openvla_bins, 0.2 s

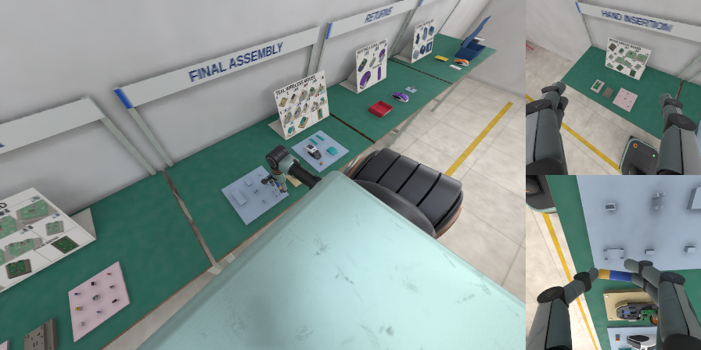R 73 56 861, 7 53 84, -58 -66 47, 40, tips 0 -29 145, 12 23 145, -12 32 147. L -450 175 19, -70 20 68, 41 -67 62, 126, tips 0 75 145, 12 -74 147, -12 -74 147. Base. Head -42 56. Camera 814, 0 -56 -83

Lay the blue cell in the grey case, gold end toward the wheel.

137 117 129 125 159 173 50 128 127 129 128 128 128 128 128 128 128 128 128 128 128 128 255 128 128 128 128 128 128 128 128 128 128 128 128 128 128
